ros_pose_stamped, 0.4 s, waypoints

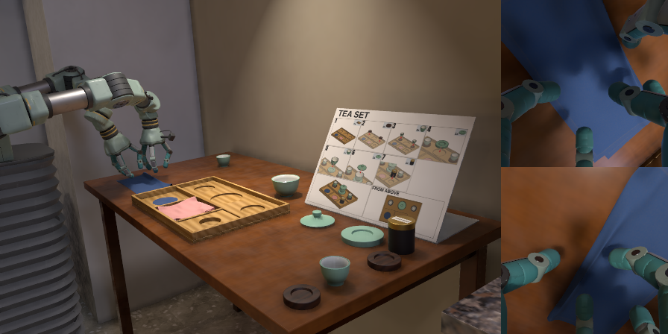R 588 39 55, 3 0 -100, -100 0 -3, 52, tips 0 -34 147, 30 17 147, -29 17 147. L 493 42 58, 38 0 -93, 93 0 38, 52, tips 0 34 146, 29 -17 147, -29 -17 147. Base. Camera -27 -1546 442, 53 81 -24, 82 -56 -7
right_pose: {position: {x: 0.5883, y: 0.0386, z: 0.0554}, orientation: {x: -0.706, y: 0.708, z: -0.010, w: 0.009}}
right_gripper: {position: 0.0520}
right_thumb: {thumb_x: 0.0000, thumb_y: -0.0340, thumb_z: 0.1465}
right_index: {index_x: 0.0296, index_y: 0.0169, index_z: 0.1469}
right_middle: {middle_x: -0.0293, middle_y: 0.0170, middle_z: 0.1468}
left_pose: {position: {x: 0.4925, y: 0.0416, z: 0.0584}, orientation: {x: 0.693, y: 0.695, z: 0.136, w: 0.135}}
left_gripper: {position: 0.0517}
left_thumb: {thumb_x: 0.0000, thumb_y: 0.0336, thumb_z: 0.1465}
left_index: {index_x: 0.0294, index_y: -0.0168, index_z: 0.1470}
left_middle: {middle_x: -0.0294, middle_y: -0.0171, middle_z: 0.1470}
base: {forward: 0.0000, left: 0.0000, turn_left: 0.000}

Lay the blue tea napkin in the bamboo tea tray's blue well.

right_pose: {position: {x: 0.5883, y: 0.0407, z: 0.0135}, orientation: {x: -0.706, y: 0.708, z: -0.010, w: 0.010}}
right_thumb: {thumb_x: 0.0000, thumb_y: -0.0341, thumb_z: 0.1465}
right_index: {index_x: 0.0297, index_y: 0.0170, index_z: 0.1469}
right_middle: {middle_x: -0.0295, middle_y: 0.0174, middle_z: 0.1468}
left_pose: {position: {x: 0.4979, y: 0.0389, z: 0.0211}, orientation: {x: 0.694, y: 0.694, z: 0.135, w: 0.135}}
left_gripper: {position: 0.0516}
left_thumb: {thumb_x: 0.0000, thumb_y: 0.0337, thumb_z: 0.1465}
left_index: {index_x: 0.0295, index_y: -0.0169, index_z: 0.1469}
left_middle: {middle_x: -0.0294, middle_y: -0.0172, middle_z: 0.1470}
base: {forward: 0.0000, left: 0.0001, turn_left: 0.000}
